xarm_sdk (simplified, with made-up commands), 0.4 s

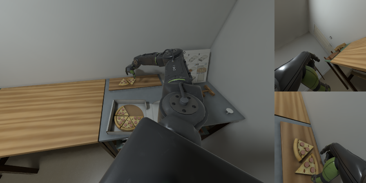R 500 -636 900, -2 -14 -99, 99 -11 0, 49, tips 15 3 124, 15 91 126, 7 43 74, -10 40 66, -21 39 60. L 459 278 1002, 68 19 -71, -68 -18 -71, 57, tips 15 2 125, 15 -96 126, 6 -44 74, -10 -40 66, -21 -39 60. Base. Head -57 47. Camera 66 -69 1444, 37 -58 -73, -84 -54 0
right.set_servo_cartesian([500.2, -636.2, 900.0, -179.8, 7.8, 83.5])
right.set_gripper_position(433)
right.move_thumb(14.5, 3.2, 124.5)
right.move_index(15.2, 90.7, 125.8)
right.move_middle(6.5, 43.4, 73.7)
right.move_ring(-9.6, 40.1, 65.9)
right.move_little(-21.5, 39.1, 59.5)
left.set_servo_cartesian([459.2, 277.7, 1002.4, -135.0, 0.2, -74.9])
left.set_gripper_position(503)
left.move_thumb(15.2, 2.0, 124.8)
left.move_index(15.0, -95.9, 125.8)
left.move_middle(6.1, -43.7, 74.1)
left.move_ring(-9.7, -40.4, 66.4)
left.move_little(-21.5, -39.2, 59.6)
base.move(0.0, 0.0, 0.0)
head.move(-57.3, 46.7)

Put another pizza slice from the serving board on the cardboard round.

right.set_servo_cartesian([500.5, -638.4, 873.5, -179.8, 7.7, 83.3])
right.set_gripper_position(498)
right.move_thumb(15.5, -1.8, 124.5)
right.move_index(15.2, 95.7, 125.8)
right.move_middle(6.6, 43.4, 73.8)
right.move_ring(-9.7, 40.0, 65.6)
right.move_little(-21.1, 39.1, 59.3)
left.set_servo_cartesian([459.2, 277.7, 1002.4, -135.0, 0.1, -74.9])
left.set_gripper_position(502)
left.move_middle(6.1, -43.7, 74.2)
left.move_ring(-9.7, -40.7, 65.5)
left.move_little(-21.4, -39.2, 59.7)
base.move(0.1, 0.1, 0.0)
head.move(-57.2, 46.8)
